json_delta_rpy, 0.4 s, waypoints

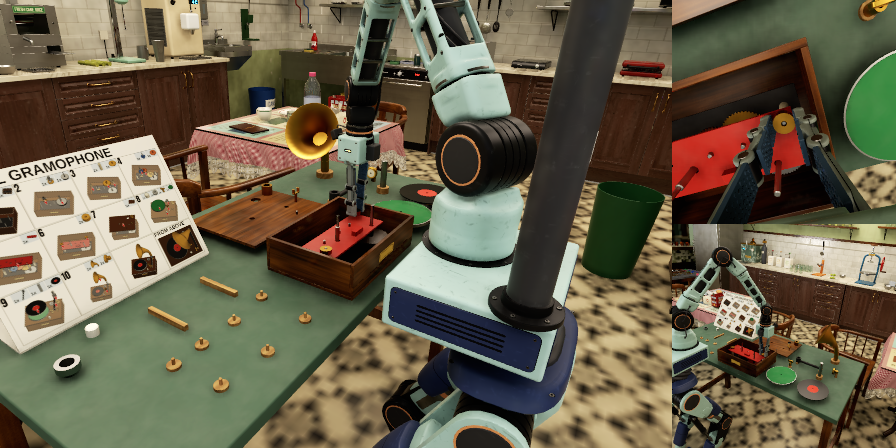R 382 -266 93, 0 0 -100, -5 -100 0, 25. Base. Camera -115 661 530, 46 -78 -42, -85 -52 3

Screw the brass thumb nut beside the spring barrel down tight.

{"arm": {"position": {"x": 0.0, "y": 0.0, "z": 0.1}, "rotation": {"roll": 0.0, "pitch": 0.0, "yaw": -12.2}, "grip": 0.00}, "base": {"forward": 0.0, "left": 0.1, "turn_left": 0.0}}
